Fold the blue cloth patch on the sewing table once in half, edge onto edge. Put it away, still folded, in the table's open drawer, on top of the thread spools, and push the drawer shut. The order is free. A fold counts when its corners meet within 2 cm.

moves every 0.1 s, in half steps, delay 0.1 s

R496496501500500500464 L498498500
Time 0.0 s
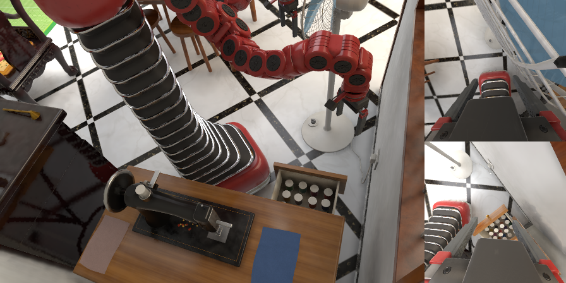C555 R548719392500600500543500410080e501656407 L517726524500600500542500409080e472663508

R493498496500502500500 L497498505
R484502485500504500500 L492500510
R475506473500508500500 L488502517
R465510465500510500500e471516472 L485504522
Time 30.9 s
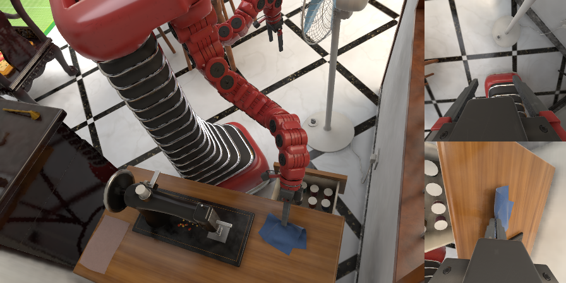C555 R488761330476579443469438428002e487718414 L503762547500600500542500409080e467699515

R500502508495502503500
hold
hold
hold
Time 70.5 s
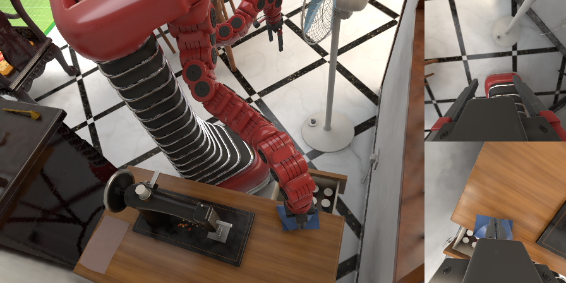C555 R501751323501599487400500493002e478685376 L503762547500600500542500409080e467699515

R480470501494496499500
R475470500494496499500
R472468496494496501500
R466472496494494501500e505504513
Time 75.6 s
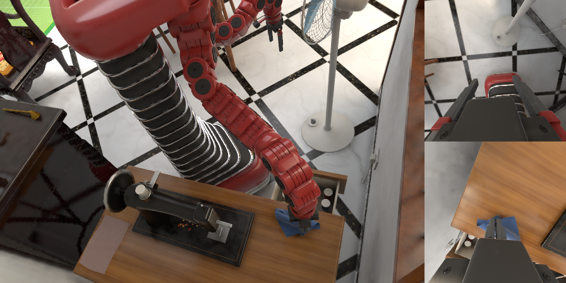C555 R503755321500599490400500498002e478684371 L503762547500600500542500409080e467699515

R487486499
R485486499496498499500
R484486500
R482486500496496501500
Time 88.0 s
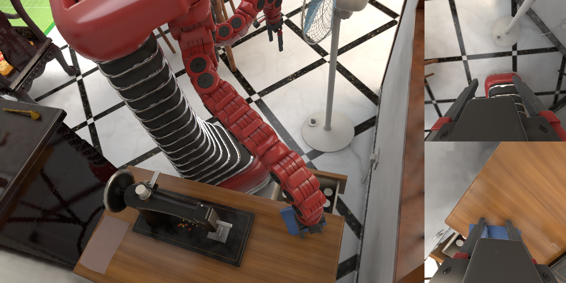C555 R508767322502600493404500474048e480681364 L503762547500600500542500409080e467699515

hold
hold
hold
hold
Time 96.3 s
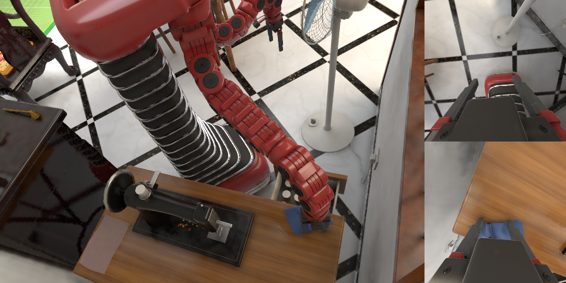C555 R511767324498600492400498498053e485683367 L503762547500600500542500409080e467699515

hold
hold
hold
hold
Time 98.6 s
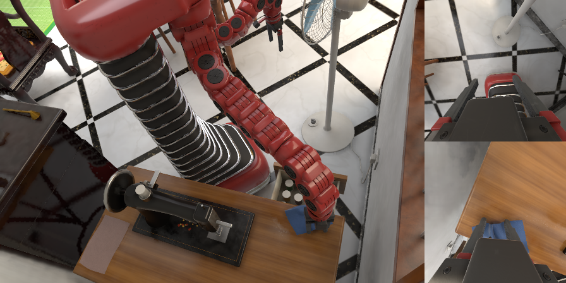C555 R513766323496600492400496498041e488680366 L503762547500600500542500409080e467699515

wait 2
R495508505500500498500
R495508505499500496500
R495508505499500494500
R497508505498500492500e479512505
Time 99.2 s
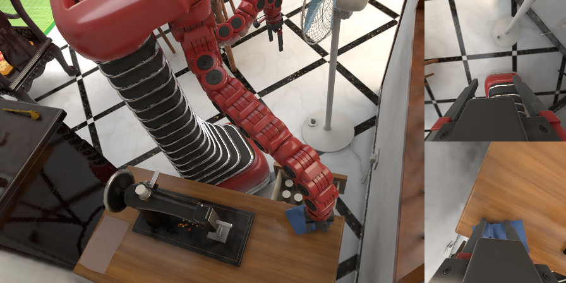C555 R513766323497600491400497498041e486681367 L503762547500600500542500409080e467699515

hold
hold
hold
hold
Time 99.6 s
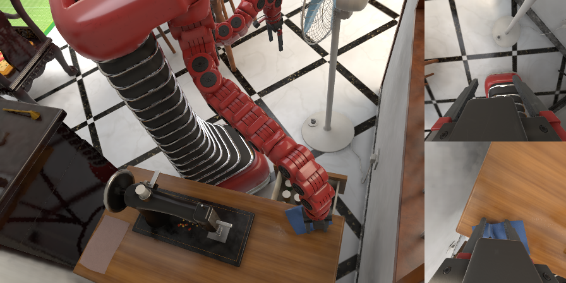C555 R513767324500599490400500498041e484681367 L503762547500600500543500409080e467699515

R501506504500500500508
R505506503
hold
R503506503
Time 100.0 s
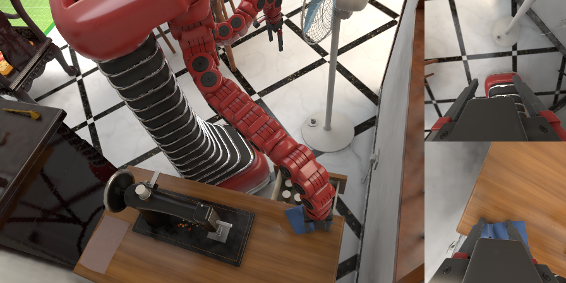C555 R513767324500599490400499498049e485681367 L503762547500600500542500409080e467699515

hold
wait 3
R503506503501500498509 L498498500
R507506504
hold
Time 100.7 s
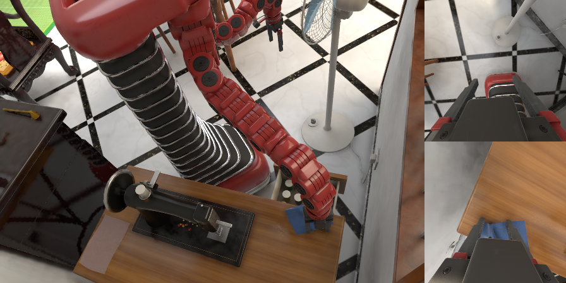C555 R514767324500599490400500498057e485681367 L503762547500600500542500409080e467699515

hold
hold
hold
hold
R507506502500500498509
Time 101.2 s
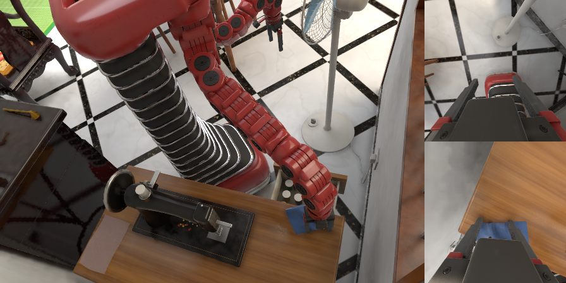C555 R515767324500600490400500498058e486681367 L503762547500600500542500409080e467699515

R509506504
R509506504
hold
hold
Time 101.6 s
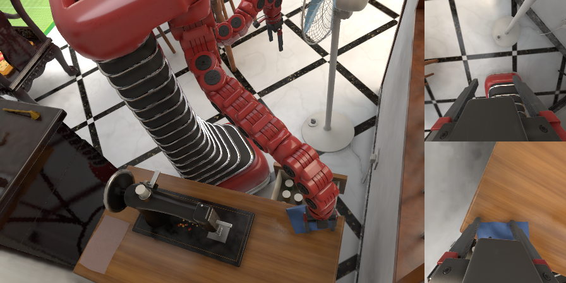C555 R516767324500599490400500498067e487681367 L503762547500600500542500409080e467699515

hold
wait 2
R505506503502500500509
R509506502
hold
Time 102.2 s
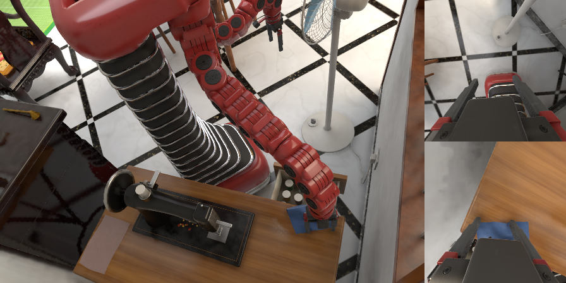C555 R516767324500600490400499498067e487681367 L503762547500600500543500409080e467699515

R507506502500500498500
R501504504
hold
hold
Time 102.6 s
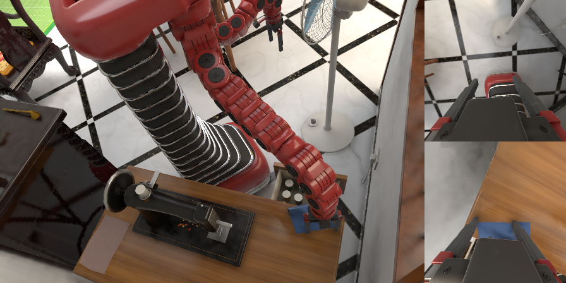C555 R517767324500600490400500498076e489680367 L503762547500600500542500409080e467699515

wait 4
R497506503
R495506503500502500500
R491506504500506500500
R489506505500508498500
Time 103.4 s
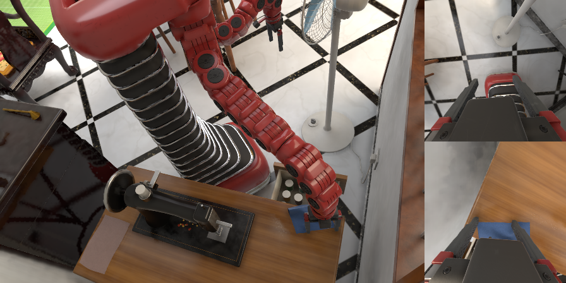C555 R517767324499599490400499499076e489680367 L503762547500600500542500409080e467699515

R486506503501510498500
R486506503501510498500
R484506504502512500500
R484506504500512500500
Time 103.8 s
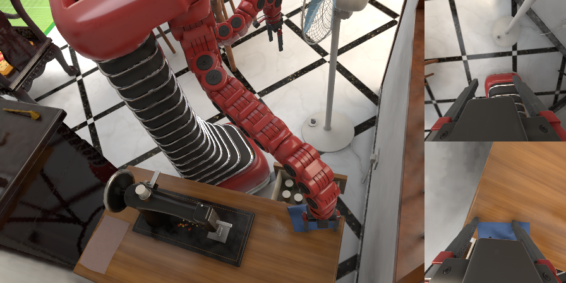C555 R516767324499600490400500504076e487682368 L503762547500600500542500409080e467699515

R483506506500514500500
R481506507500514498500
R479506507501516498500
R479506507501516498500
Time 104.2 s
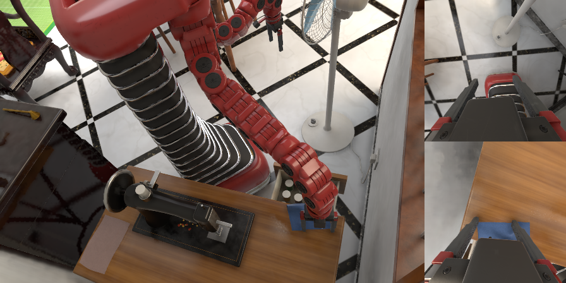C555 R514767324499599490401500512076e486686370 L503762547500600500542500409080e467699515

R477506508502516500500
R479506507500516500500
R479506507500516500500
R480506509500516500500
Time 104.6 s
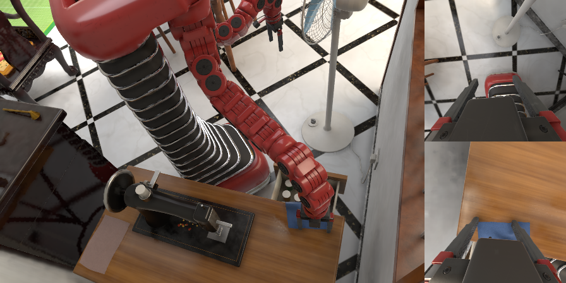C555 R511767325498599490402500521076e485689372 L503762547500600500542500409080e467699515

R478506510500516500500
R480506509500516498500
R480506509500516498500
R480506511502516500500
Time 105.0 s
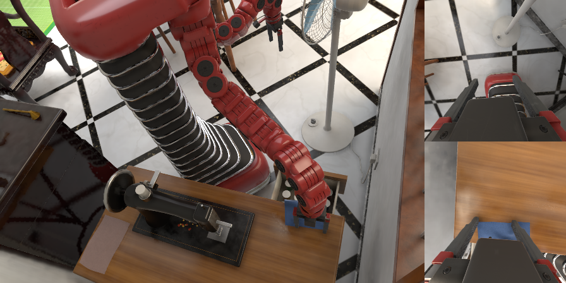C555 R508767326497599490404500529076e484692375 L503762547500600500542500409080e467699515

R482506509502516500500
R483506508502514500500
R483506508500512498500
R485506508500512498500
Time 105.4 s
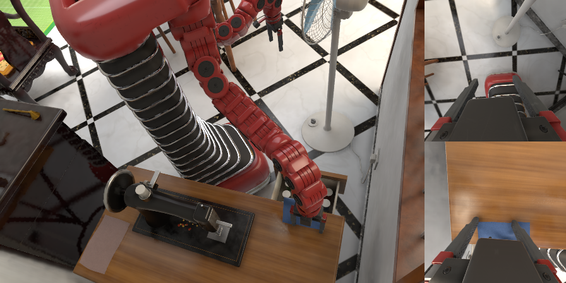C555 R506767327496600491407500537076e484694376 L503762547500600500542500409080e467699515

R485506508500510498500
R487506505500510500500
R489506505500508500500
R489506507500508500500
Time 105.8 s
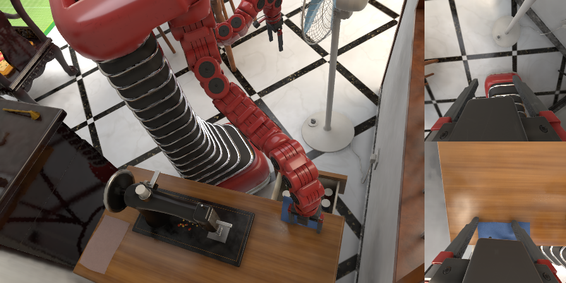C555 R504767327496599491409500542076e483695377 L503762547500600500542500409080e467699515

R491506506
hold
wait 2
R495500505
R495494505
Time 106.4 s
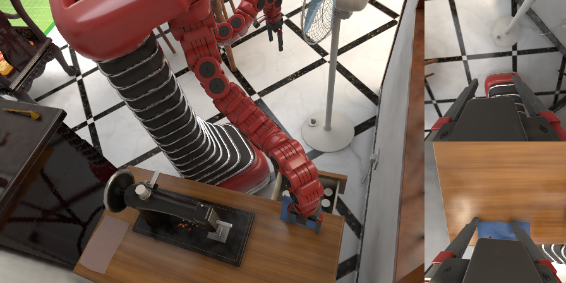C555 R504767328495599491410500544076e483696377 L503762547500600500542500409080e467699515

R497486505
R499478502
R499470502
R499468502
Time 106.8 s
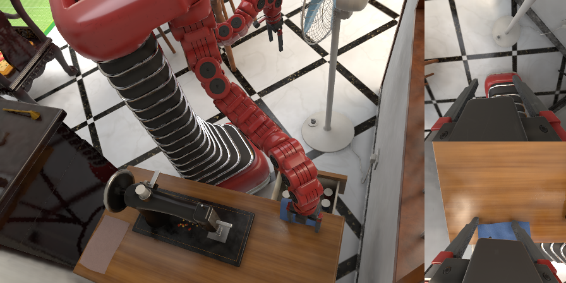C555 R503765328496600491410500544076e483696378 L503762547500600500542500409080e467699515

R499470504499496502500
R499472506499492506500
R499472506500484508500
R500470508501480512500
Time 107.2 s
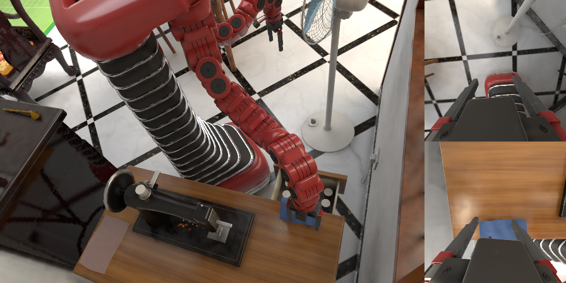C555 R504760329494599490409499541076e485694379 L503762547500600500542500409080e467699515

R499468511501474514500e520474505
R497470513501474514500e518470508
R497478511500480510500e512476505
hold
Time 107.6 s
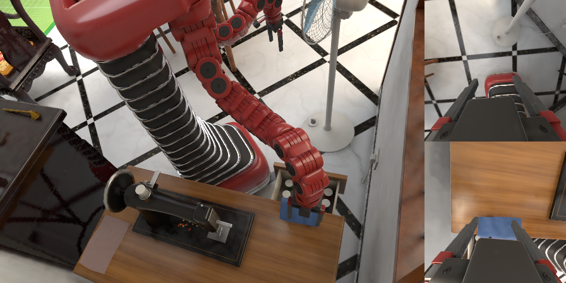C555 R504756330489599490405492529076e488691381 L503762547500600500542500409080e467699515

R497496505
hold
hold
hold
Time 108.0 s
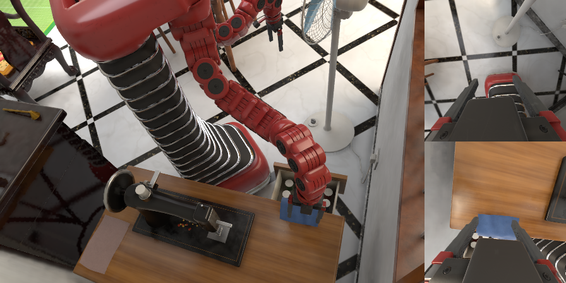C555 R504755331487599489404490526076e488690381 L503762547500600500542500409080e467699515

R497490511501490506481
R498482517502480510500e509482512
R499478523502470516500e517480519
R498480525502468518500
R498486525501466520500
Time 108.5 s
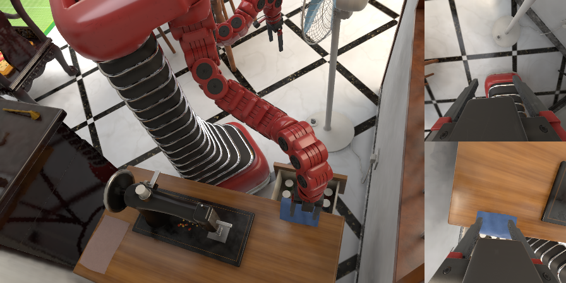C555 R504753333483598488402485515057e491688384 L503762547500600500542500409080e467699515

R499490523499466521500
R499494523497466523500
R499496523496466526500
R500498525495468528500
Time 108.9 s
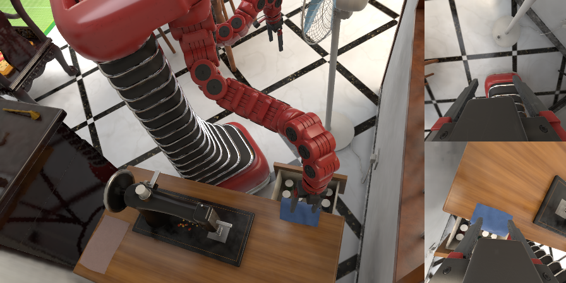C555 R504752337474595484404473497057e495688390 L503762547500600500542500409080e467699515

R502498526495466528500
R502498526495466528500
R502498526495466528500
R504496526494466526500e531522558
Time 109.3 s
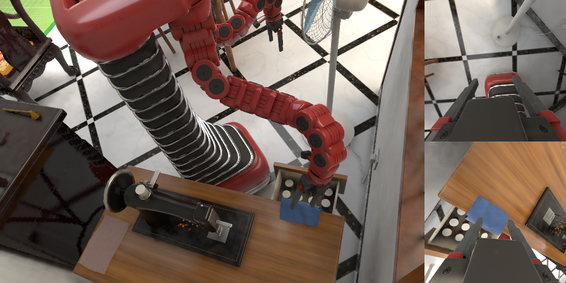C555 R504752341464590475411458480057e500690398 L503762547500600500542500409080e467699515

R504496526494466526500e534530564
R506494525494466526500e536534570
R504496526495466528500
R502498526495466528500
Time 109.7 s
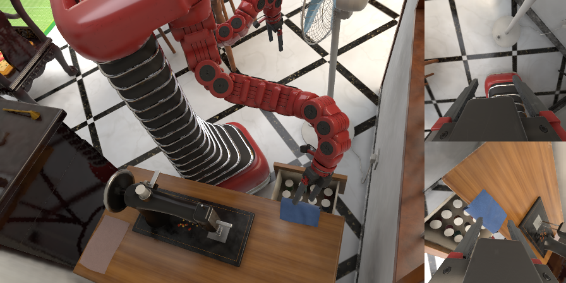C555 R505752344458584466422447468057e503694406 L503762547500600500542500409080e467699515

R500498525495466528500
R502498526490468527500
R502498526487470524500
R504500524483470523500
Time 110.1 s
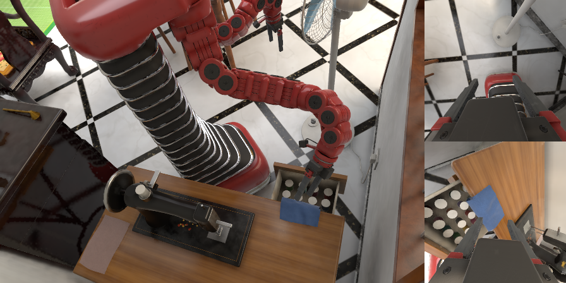C555 R506752349452574453440434455057e507700420 L503762547500600500542500409080e467699515

R501502522480472519500
R501508522480472519500
R503508520478474518500
R501512520480476517500
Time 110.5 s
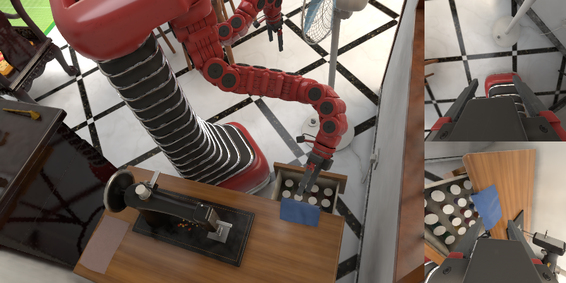C555 R507753352453564439455423454057e506707433 L503762547500600500542500409080e467699515

R502512518479476515500
R500512516481476515500
R500512516483478514500
R504512516483478514500
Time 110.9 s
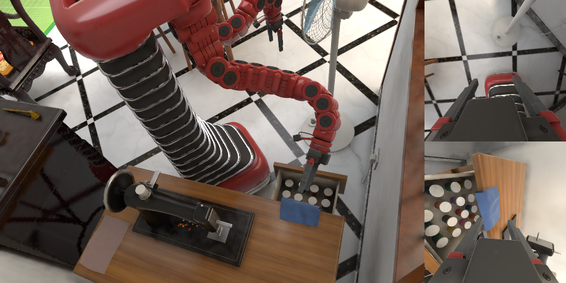C555 R507755355457552426468415458057e502715443 L503762547500600500542500409080e467699515

R501510514485480514500
R501514512486482512500
R501512512488484509500
R500510510488484509500
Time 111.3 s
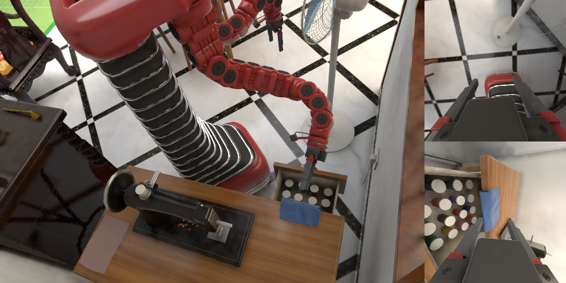C555 R508758357462543418479410462057e498721448 L503762547500600500542500409080e467699515

R500508508488486509500
R500506508490488509500
R500504508491490506500
R499502506
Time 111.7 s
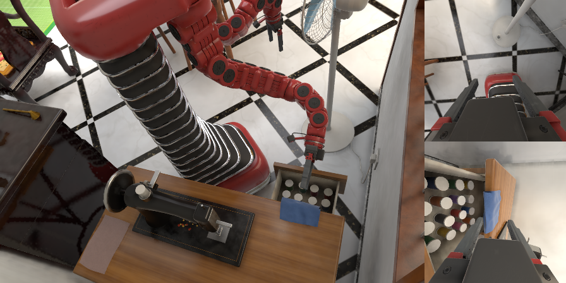C555 R508759358467536413486407467057e495725452 L503762547500600500542500409080e467699515

hold
hold
hold
R498502499
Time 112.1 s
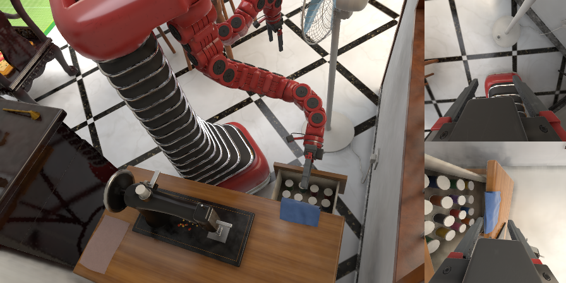C555 R508760359468534412488406468057e494726452 L503762547500600500542500409080e467699515

R497506497498500500500
R494510493
R494512491496500501500
R493514487496500501500
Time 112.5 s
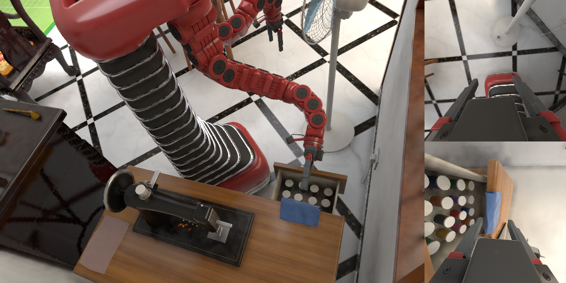C555 R508761358468533411489406469057e494727451 L503762547500600500542500409080e467699515

R492516483494500501500
R491516480494500501500
R490516476494500501500
R489514474494500501500
